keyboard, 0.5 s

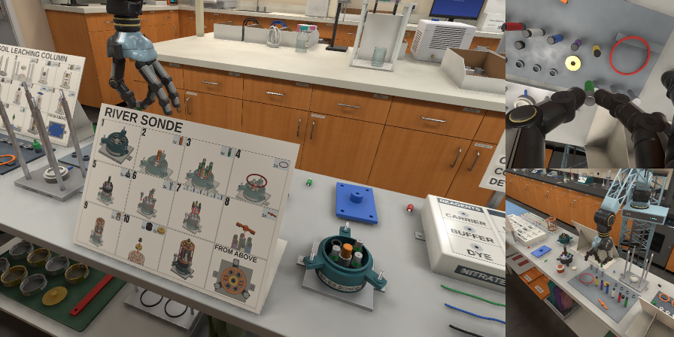R -297 272 783, 0 100 0, 99 0 -16, 8, tips 0 -17 175, 30 94 176, 0 15 178, -30 96 176. Base. Camera 480, 3 51 86, 100 -6 0

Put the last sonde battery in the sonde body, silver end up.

> d113 r10 s37 q5 x8
